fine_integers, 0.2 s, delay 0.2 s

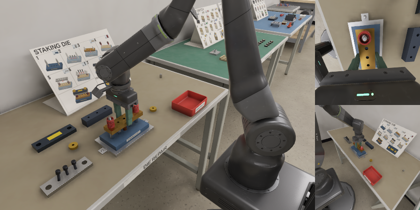R 479 174 80, -1 0 -100, 100 7 -1, 44. Base. Camera -36 546 544, 57 -61 -54, -73 -68 0
47878,17406,7977,-21465,-22919,90,4383,0,0,0

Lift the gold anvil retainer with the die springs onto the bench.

48436,16922,16776,-21473,-22932,61,3374,-10,14,1
